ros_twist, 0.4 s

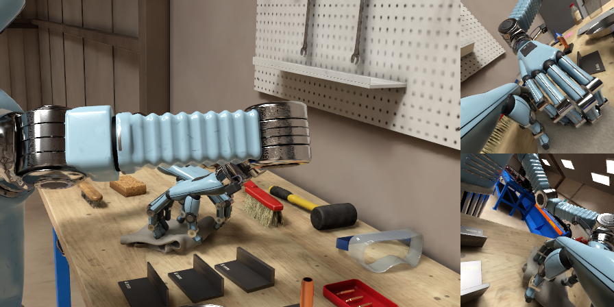R 462 -185 42, 0 -1 -100, 0 100 -1, 72, tips 16 45 128, 25 133 128, 6 133 127, -11 134 122, -28 137 107. L 559 -189 42, 0 0 -100, 0 100 0, 72, tips 16 -45 128, 25 -134 127, 7 -133 127, -11 -134 122, -28 -137 106. Camera -568 -681 498, 91 34 -24, 36 -93 2

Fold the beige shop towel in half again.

right_twist: {linear: {x: 0.002, y: -0.060, z: 0.021}, angular: {x: 0.00, y: 0.00, z: 0.00}}
right_gripper: {position: 0.072}
right_thumb: {thumb_x: 0.000, thumb_y: 0.000, thumb_z: 0.000}
right_index: {index_x: 0.000, index_y: 0.000, index_z: 0.000}
right_middle: {middle_x: 0.000, middle_y: 0.000, middle_z: 0.000}
right_ring: {ring_x: 0.000, ring_y: 0.000, ring_z: 0.000}
right_little: {little_x: 0.000, little_y: 0.000, little_z: 0.000}
left_twist: {linear: {x: 0.000, y: 0.017, z: 0.074}, angular: {x: 0.00, y: 0.00, z: 0.00}}
left_gripper: {position: 0.072}
left_thumb: {thumb_x: 0.000, thumb_y: 0.000, thumb_z: 0.000}
left_index: {index_x: 0.000, index_y: 0.000, index_z: 0.000}
left_middle: {middle_x: 0.000, middle_y: 0.000, middle_z: 0.000}
left_ring: {ring_x: 0.000, ring_y: 0.000, ring_z: 0.000}
left_little: {little_x: 0.000, little_y: 0.000, little_z: 0.000}
